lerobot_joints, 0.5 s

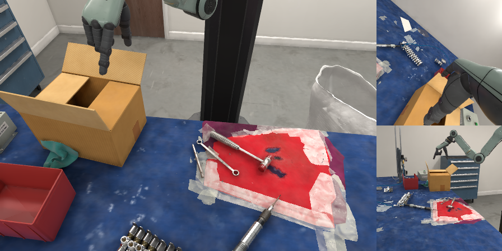R joints 37 27 108 14 -100 -24, 588 -314 351, -1 -9 -100, 99 -14 0, 83, tips 19 -13 147, 19 125 148, 8 52 89, -14 48 79. Torso joints 818. Camera 1124 -67 681, -68 -8 -73, -12 99 0
{"j1.pos": 37.4, "j2.pos": 27.3, "j3.pos": 108.4, "j4.pos": 13.6, "j5.pos": -100.2, "j6.pos": -24.1, "grip.pos": 72, "thumb_x.pos": 19.3, "thumb_y.pos": -12.8, "thumb_z.pos": 147.4, "index_x.pos": 19.1, "index_y.pos": 125.4, "index_z.pos": 148.1, "middle_x.pos": 8.1, "middle_y.pos": 52.2, "middle_z.pos": 89.1, "ring_x.pos": -13.7, "ring_y.pos": 47.9, "ring_z.pos": 79.4, "t1.pos": 818.4}

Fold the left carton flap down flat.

{"done": true}
